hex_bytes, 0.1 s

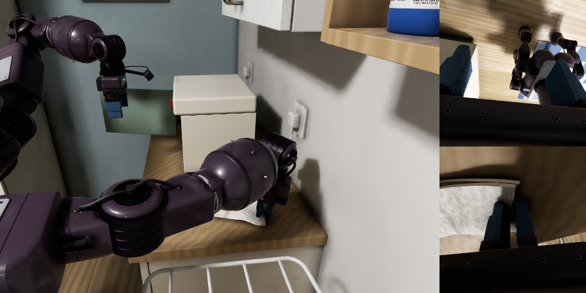R 112 473 608, -10 99 4, 95 11 -29, 11. L -308 290 868, 0 100 0, 13 0 -99, 94. Camera 1292, 0 44 90, 100 0 0

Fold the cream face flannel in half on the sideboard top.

7F97ED8027F98057FAEE6801801800800800800000
